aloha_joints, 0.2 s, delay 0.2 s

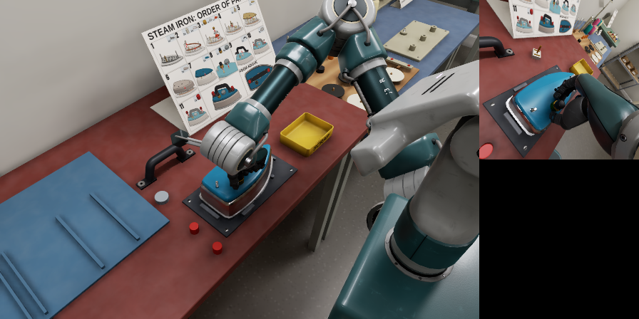R joints 125 31 -117 126 -82 103 -20, 407 -131 93, 0 0 -100, 26 -97 0, 30, tips 15 24 124, 24 68 126, 7 69 125, -10 41 61, -22 39 55. Torso joints 555. Base. Camera 113 308 707, 38 -57 -72, -83 -56 0
[2.188, 0.550, -2.045, 2.203, -1.432, 1.793, -0.353, 0.31, 0.015, 0.024, 0.124, 0.024, 0.068, 0.126, 0.007, 0.069, 0.125, -0.010, 0.041, 0.061, -0.022, 0.039, 0.055, 0.555, 0.000, 0.000, 0.000]

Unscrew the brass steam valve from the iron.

[2.183, 0.534, -2.047, 2.176, -1.398, 1.809, -0.300, 0.30, 0.015, 0.025, 0.124, 0.024, 0.069, 0.126, 0.007, 0.069, 0.125, -0.010, 0.041, 0.064, -0.021, 0.039, 0.058, 0.555, 0.000, 0.000, 0.000]
